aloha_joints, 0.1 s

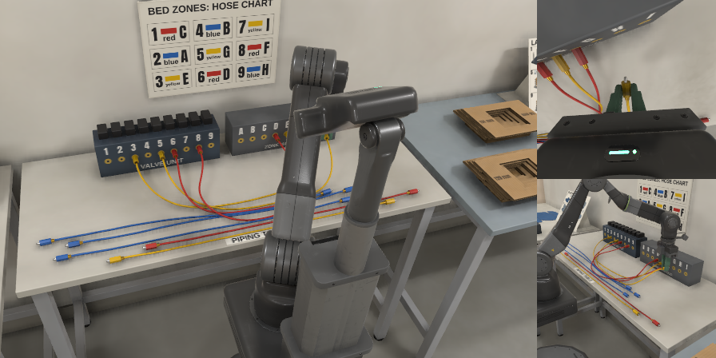R joints 27 42 68 0 70 -14, 542 -321 96, 0 -1 -100, -22 -98 1, 15. Torso joints 405. Base. Camera -611 331 1006, 71 -28 -65, -33 -94 6
[0.473, 0.734, 1.180, -0.006, 1.224, -0.249, 0.13, 0.405, 0.000, 0.000, 0.000]

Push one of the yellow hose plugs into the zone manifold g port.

[0.433, 0.758, 1.170, 0.004, 1.211, -0.396, 0.00, 0.405, 0.000, 0.000, 0.000]
